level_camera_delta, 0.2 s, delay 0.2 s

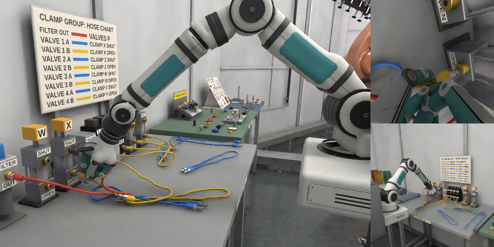R -290 344 795, -49 86 16, 4 -16 99, 15, tips 0 -11 148, -20 7 93, 16 21 146, -6 7 146, 12 4 124. Base. Camera 393, 0 22 98, 100 -1 0

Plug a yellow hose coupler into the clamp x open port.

R499498502500498497485t500504497i500500501m500500500r502498499l500500500 B500500500
